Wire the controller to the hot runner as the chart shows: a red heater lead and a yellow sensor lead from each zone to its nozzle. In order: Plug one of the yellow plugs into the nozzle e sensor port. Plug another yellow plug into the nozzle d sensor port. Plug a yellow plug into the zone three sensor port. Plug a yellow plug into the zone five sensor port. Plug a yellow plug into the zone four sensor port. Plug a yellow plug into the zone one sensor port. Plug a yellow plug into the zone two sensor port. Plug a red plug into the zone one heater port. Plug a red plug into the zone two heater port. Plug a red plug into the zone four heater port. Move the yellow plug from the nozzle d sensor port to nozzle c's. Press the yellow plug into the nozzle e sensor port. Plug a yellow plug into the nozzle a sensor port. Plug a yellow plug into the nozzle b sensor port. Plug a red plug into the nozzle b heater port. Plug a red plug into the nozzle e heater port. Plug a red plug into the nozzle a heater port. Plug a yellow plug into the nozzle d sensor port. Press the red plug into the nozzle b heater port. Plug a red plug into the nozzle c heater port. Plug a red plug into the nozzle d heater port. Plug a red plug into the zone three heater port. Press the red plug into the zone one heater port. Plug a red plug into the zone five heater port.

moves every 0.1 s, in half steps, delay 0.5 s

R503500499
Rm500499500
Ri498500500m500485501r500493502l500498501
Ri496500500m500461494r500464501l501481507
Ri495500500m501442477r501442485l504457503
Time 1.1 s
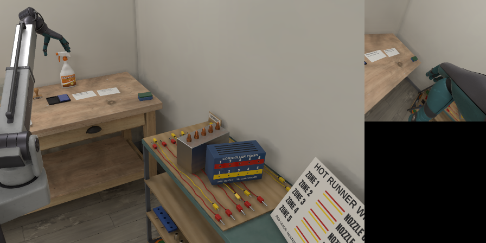C529 R339651714500600500579500562093t515490622i521603619m504605623r487605619l472601598e324612671

Rm502449466r503439464l509440482
Rm502470470r504461462l509451468
Ri499500500r503483472l507474470
Rm501497493l503492483
Rl501499495
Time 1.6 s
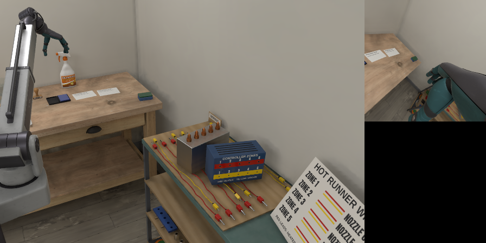C529 R339651714500600500579500562086t515490622i518603619m504578622r487584623l472591603e324612671

Rr500500497l501499498 B501503498
Rl501500499 B502509493
B504518486
B507528479
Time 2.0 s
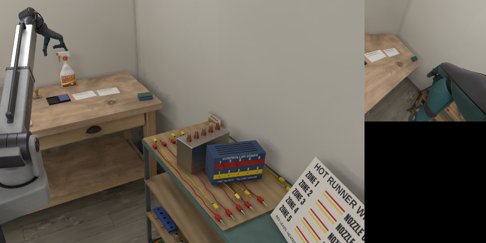C529 R339651714500600500579500562065t515490622i516603619m506537588r491532582l481533575e323612671

B509536473
B511543467
B514550462
B515555458
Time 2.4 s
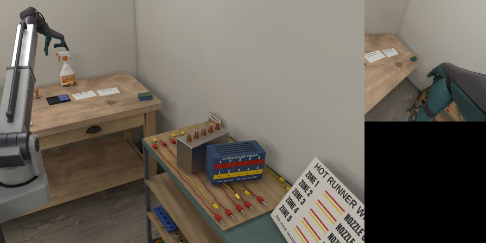C529 R341650716500600500580500560065t515490622i516603619m506537587r491531579l482532571e324612673

B516560454
B517563452
B518564451
B518565450
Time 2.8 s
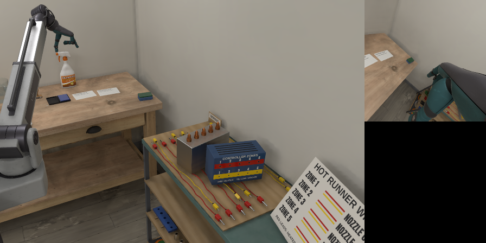C529 R351651731500600500585500553065t515490622i516603619m506537587r491532579l482532571e330612689

B518564451
B518562452
R504498498 B516558455
B514553459
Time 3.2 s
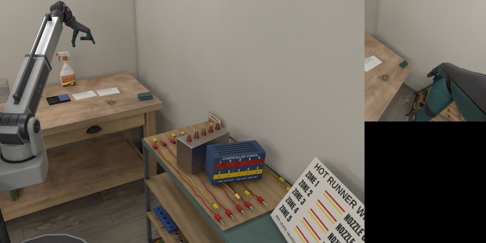C529 R370651753500600500591500541065t515490622i516603619m506537587r491532579l482532571e343612713

B512548464
B510540470
B508531476
B506523482
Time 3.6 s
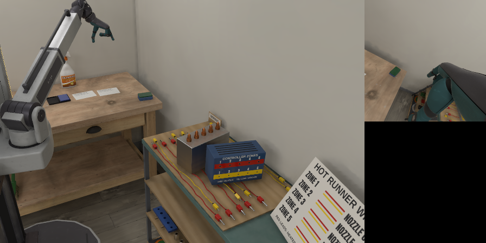C529 R393651773500600500596500527065t515490622i516603619m506537587r491532579l482532571e361612737

B504515489
hold
hold
hold
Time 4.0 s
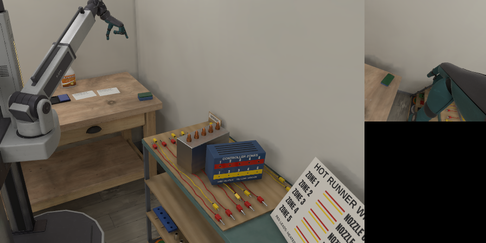C529 R409651784500600500598500518065t515490622i516603619m506537587r491532579l482532571e376612753

hold
hold
R504494498
R502478497e499480502
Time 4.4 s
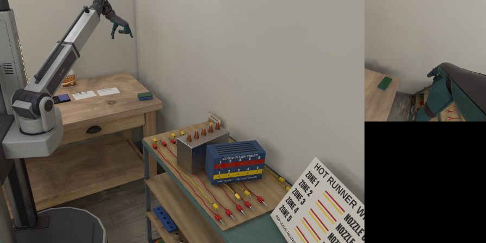C529 R416651787500600500599500514065t515490622i516603619m506537587r491532579l482532571e381612757

R502462497e499464502
R504452498e498454503
R504452498e501454503
R504458498e499458502
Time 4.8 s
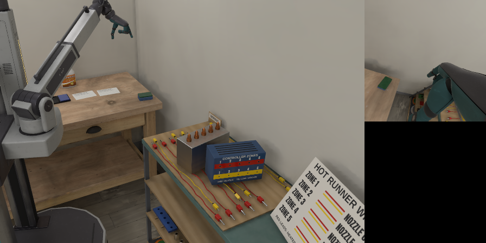C529 R415650787500600500599500514065t515490622i516603619m506537587r491532579l482532571e381612758

R502466497e499466502
R502480497e498478499
hold
hold
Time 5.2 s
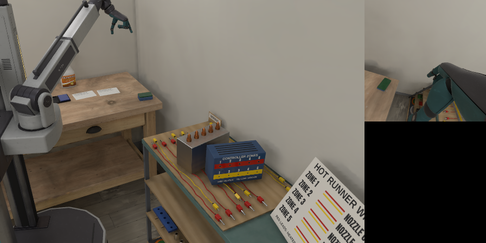C529 R415642787500600500599500514065t515490622i516603619m506537587r491532579l482532571e381605758

hold
hold
R505500496
R511510483502498501500t500504500i500497501
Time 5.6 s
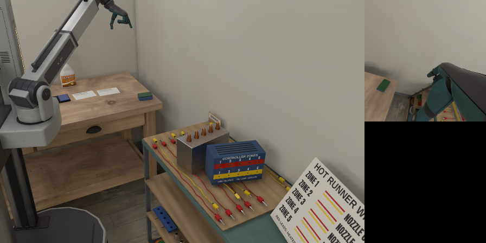C529 R415636787500600500599500514065t515490622i516603619m506537587r491532579l482532571e381597758

R519522465t500508500i500494502
R525534445504496501500t500510500i500491503
R532542432506494502500t500511500i499490503
R532546428506494502500t500511500i499489502
R534548429505494503500t500511500i500489502
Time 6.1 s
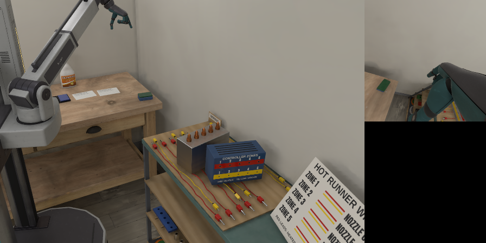C529 R415636786500600500599500514065t515490622i516603619m506537587r491532579l482532571e381597758

R534548429505494503500t500510500i500489501
R537548428506494502500t500507500i500490501
R535548427504494501500t500506500i500490500
R532548428504494501500t500504500i500496500
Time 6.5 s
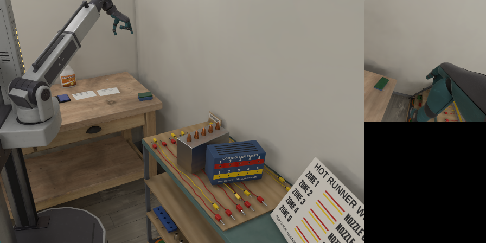C529 R420643776499600503599500517050t515500622i516594621m506537587r491532579l482532571e385604745

R534548429506496502500t500505500i500500499
R534548429505496503500t500506500i500499500
R534548429503494502500t500499500i500495500
R534550429504494501500t501513497i502480498m500499497r500499497l501499498
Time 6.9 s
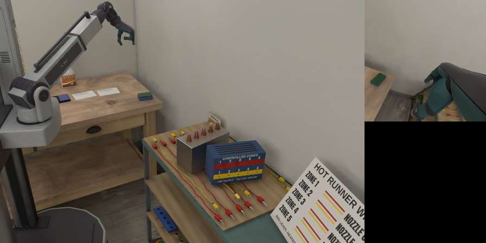C529 R426653763497600507598501521033t515511622i515582623m507537587r491532579l482532571e391615727

R534548429506494502500t500498500i500499500m500499500r500500499l501500500
R532548428506494502500t500501500i499503500m500500501
R532546428506494502500t500498501i499509501l500501501
R535548427503496502500t500501500
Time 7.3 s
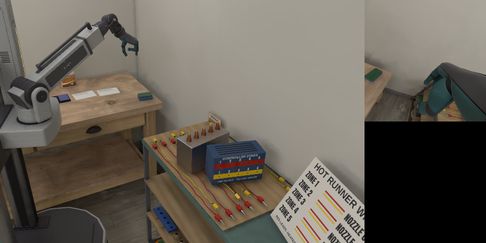C529 R434665746495599511597502526023t515518622i515577623m507537587r491532579l482532571e396625710

R534542436503496502500
R522526460
hold
hold
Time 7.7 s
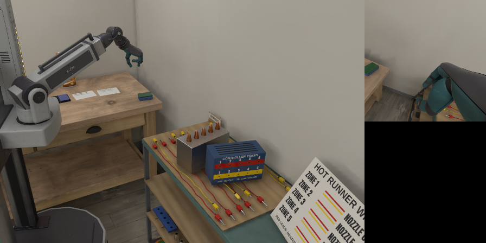C529 R440676730494599515595501531017t515521622i516570623m507536586r491531578l482532570e402635694

hold
hold
hold
hold
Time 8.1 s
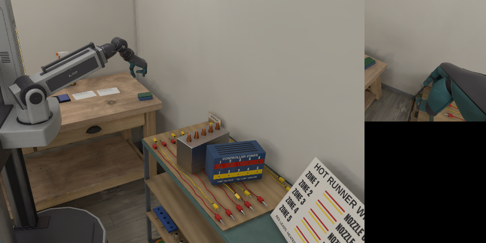C529 R446684718491598518594502534018t515522622i515573623m507536587r491532578l481533570e406643681

R505500496
hold
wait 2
R517512485502498501500t500501500i500496500
R533526472504496501500t500502500i500498500
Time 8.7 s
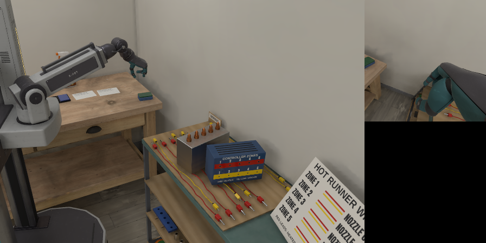C529 R446685718492598518594502534018t515522622i515573623m507536587r491532578l481533570e406643681

R548540458506494502500
R555548448508492503500
R555552443509492501500
R550552440507492500500
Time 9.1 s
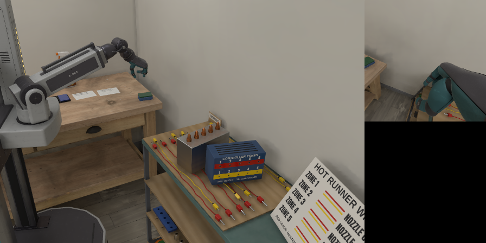C529 R447685717492598518594502534018t515522622i515573623m507536587r491532578l481533570e407643681

R548552436506494502500
R544550435506494502500
R536548433504496501500
R528548427503496502500
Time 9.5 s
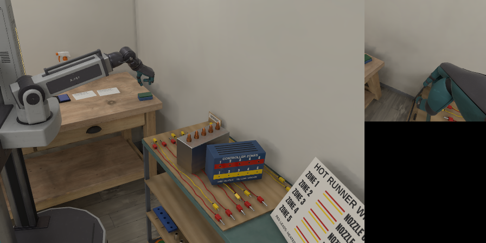C529 R457694708489597522592502539015t515524622i515571623m507536587r491532578l481533570e415650672

R521548422503496502500
R516548419503496502500
R508548416503496502500
R504546416502496501500
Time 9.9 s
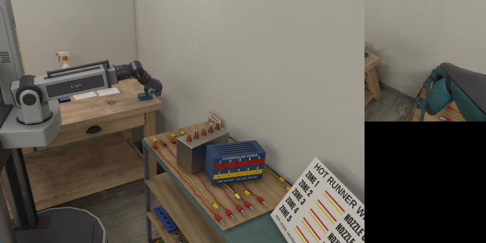C529 R466705694487596526590500544015t515524622i515571623m507536587r491532578l481533570e425660659

R500536432502498501500
R499524451
R500512476
hold
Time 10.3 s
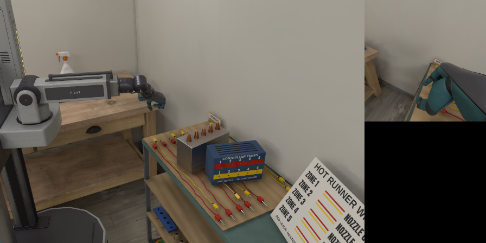C529 R470716677484594529588500547015t515524622i515571623m507536587r491532578l481533570e430669645

hold
R503500499500498500500
hold
hold
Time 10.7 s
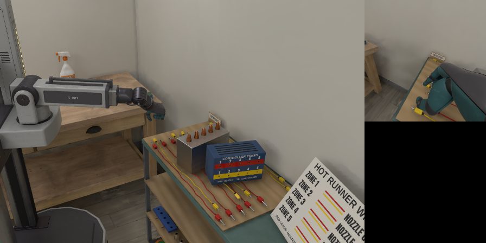C529 R470723664483594530587500548015t515524622i515571623m507536587r491532578l481533570e431676632

hold
hold
hold
R500500500
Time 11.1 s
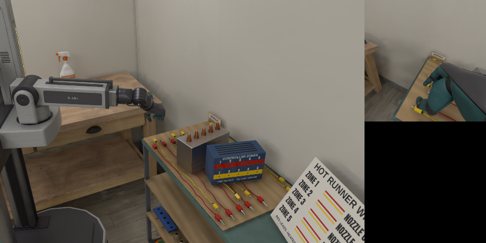C529 R470723664483594530587500549015t515524622i515571623m507536587r491532578l481533570e431676631

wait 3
R502514497t500503500i500497500
R503530492t500503499i500492499m500500499l501500500
R503542488500502500500t500511497i501485497m500499497r500499497l501499498
R503552485t500501500i499500500m499500500r500499500l501500500
R503556485499502502500t500503500i500497500m500499500r500500499
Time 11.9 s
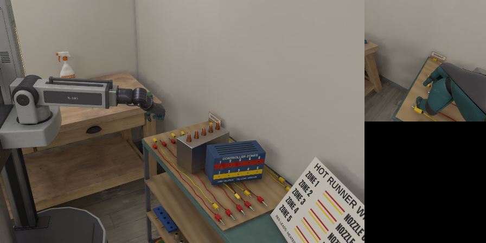C529 R470723664483594530587500549015t515524622i515571623m507536587r491532578l481533570e431676631

R503554485t501509498i501491498m500499497r500499497l501500498
R502542487t500497501i500504500m500500501r500500501l500500501
R501528491i499508501r500500501
R501516496
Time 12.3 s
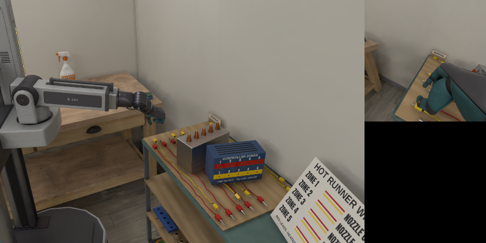C529 R470729663483594530587500549007t516528621i516563622m507536586r491531578l482532570e431681630

hold
hold
R501500498500502500500
hold
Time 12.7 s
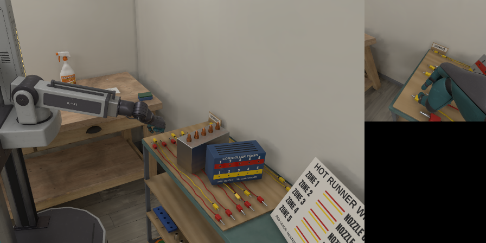C529 R470740660483594530588501548000t516535620i516558621m506535584r492531576l482532568e432690628

hold
R503514499
R503528499
R503534499
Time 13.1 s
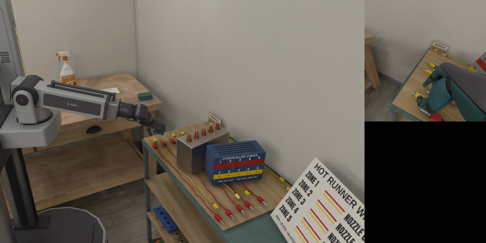C529 R470742659483594530588501548010t515527622i515568623m506536587r492531578l482532570e431691628

R501532498499500497500
R501520498
hold
hold
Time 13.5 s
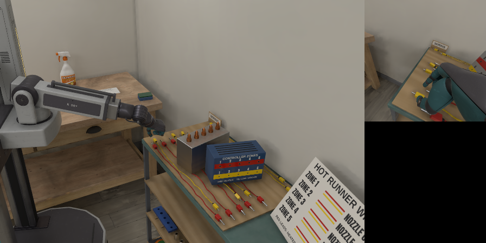C529 R470743659483594530588501547011t515527622i515568623m506536587r492531578l482532570e431692628

hold
R501502498
hold
R503504499
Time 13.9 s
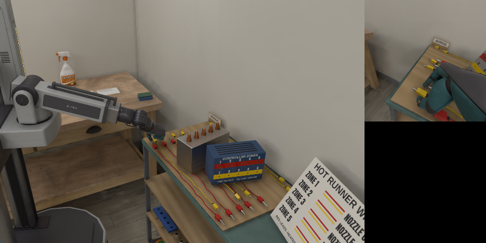C529 R470750659484594530588500547011t515527622i515568623m506536587r492531578l482532570e431697628

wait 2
R501502498
R501504498
hold
R502502501
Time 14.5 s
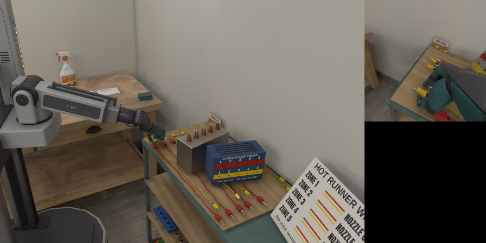C529 R470750659484594530588500547011t515527622i515568623m506536587r492531578l482532570e431698628

R502502501
R501504498
hold
hold
R500502500
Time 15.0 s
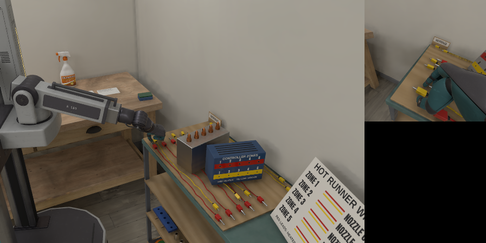C529 R470751659484594530588500547011t515527622i515568623m506536587r492531578l482532570e431698628

hold
R503502499
R503502499
R501504498
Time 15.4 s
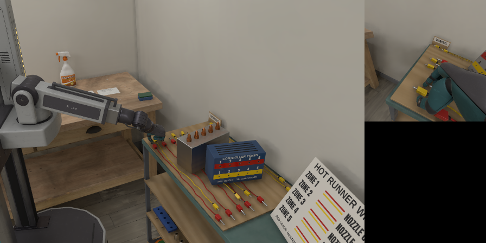C529 R470751659484594530588500547011t515527622i515568623m506536587r492531578l482532570e431699628

hold
R503500499
Rt499500500
hold
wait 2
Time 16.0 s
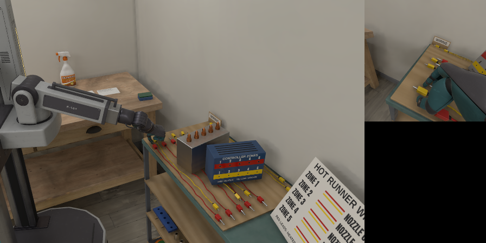C529 R470752659484594530588500547010t516527622i515568623m506536587r492531578l482532570e431699628

hold
R501500498
Rt500501500i500499500
Rt500504500i500496499
Ri500495499
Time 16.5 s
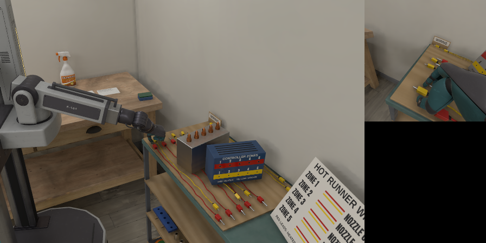C529 R470752659484594530588500547010t515527622i515568623m506536587r492531578l482532570e431699628

Rt500504500
Rt500504500i500501500
hold
Rt500504500
Rt500504500
Ri500501500
Rt500503500i500506501
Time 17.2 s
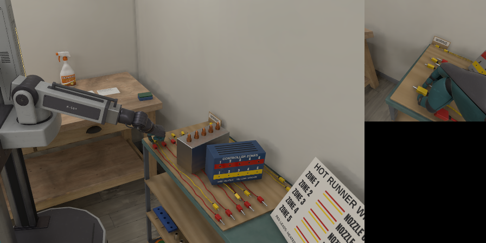C529 R470752659484594530588500547004t515531622i516564622m506536587r492531578l482532570e431699628

Rt500503500
Rt500503500
Rt500504500
hold
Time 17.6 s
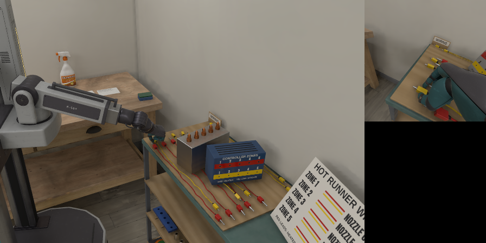C529 R470752659484594530588500547000t515535622i516565622m506536587r492531578l482532570e431699628

Rt499504500
Rt499504500
Rt499503500i499498500
Rt501511495i501485498m500499498r500500498l501500499
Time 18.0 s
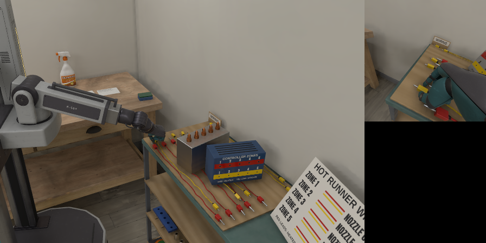C529 R470752659484594530588500547000t516538622i516571623m506536587r492531578l482532570e431699628

Rt503526486i504469492m500498496r500499496l501500497
Rt506538474i508458481r500499496l502499496
Rt505536476i507463484m501498496r500499496l502499496
Rt505537475i507462482m501498496r500499496l502500496
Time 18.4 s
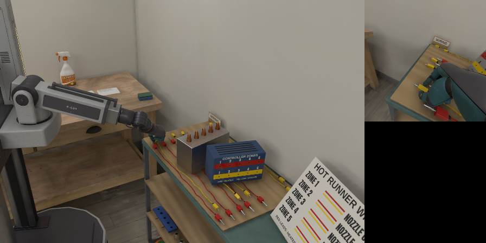C529 R470752659484594530588500547000t516540623i515571623m506537587r492531578l482532570e431699628

Rt506538475i508462482m500498496r500499496l501500496
Rt506538474i508461481m500498496r500499496l501499496
Rt506539473i508460480m500498496r500499496l501499496
R503496499t506540472i509459480m500498496r500499496l501500496
